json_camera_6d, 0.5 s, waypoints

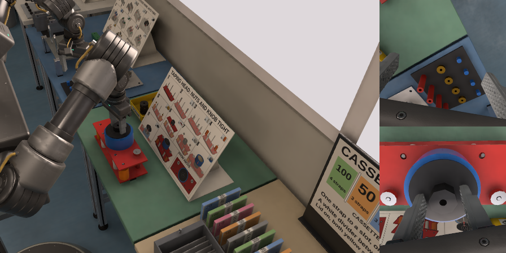R -255 0 1348, -6 75 66, -67 -52 53, 45. L -426 -215 1456, -6 74 67, -97 -21 15, 110. Camera 1064, 6 -75 -66
{"right": {"position": [-0.255, 0.000, 1.348], "rotation": [-0.738, 0.415, -0.531, -0.672, -0.518, 0.529], "gripper": 0.045}, "left": {"position": [-0.426, -0.215, 1.456], "rotation": [-0.247, 0.635, -0.732, -0.967, -0.209, 0.145], "gripper": 0.110}}

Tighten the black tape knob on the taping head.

{"right": {"position": [-0.256, -0.001, 1.348], "rotation": [-0.968, -0.206, 0.146, 0.245, -0.632, 0.735], "gripper": 0.000}, "left": {"position": [-0.426, -0.215, 1.456], "rotation": [-0.247, 0.635, -0.732, -0.967, -0.209, 0.145], "gripper": 0.110}}
